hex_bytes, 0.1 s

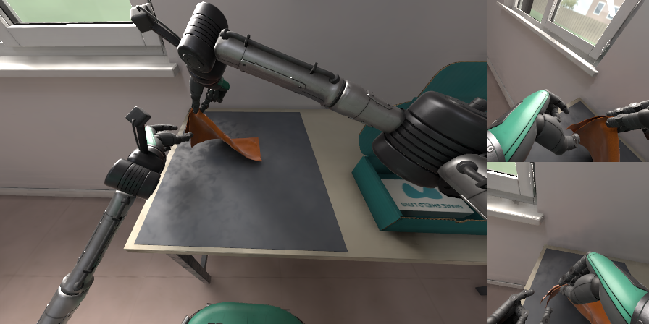R -123 231 410, -41 91 10, 25 0 97, 0, tips 15 38 125, 25 47 125, 2 46 125, -10 43 56, -22 42 51. L -180 295 385, 48 40 78, 85 1 -53, 28, tips 15 -17 124, 15 -77 126, 7 -43 75, -10 -40 67, -22 -38 60. Base. Head 3 34. Camera 394, -1 74 67, 100 1 0

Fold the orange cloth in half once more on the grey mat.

800800800800800800FFF8008008008008008008008008008008008008008008007FD805821800800800B4C800800800800800800800800800800800800800800800800800800800800
